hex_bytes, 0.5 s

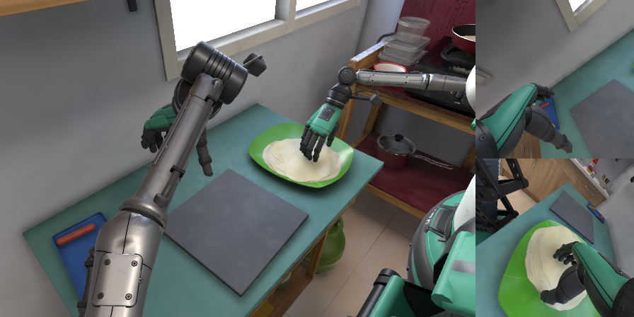R 257 581 728, 4 100 4, -68 5 -74, 74, tips 15 3 124, 21 90 125, 4 93 126, -13 91 122, -28 93 108. L -95 354 428, 0 100 0, 74 0 -67, 96, tips 15 12 123, 21 -106 124, 4 -106 125, -13 -107 122, -28 -104 102. Base. Camera 611, 0 65 76, 100 0 0

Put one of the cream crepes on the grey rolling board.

7F490467F8927FC7F36627FF8B27FF7FF7938007FD7C77F18007B98008007C3817800800800800800800000800800800800800800800800800800800800800800800800800800
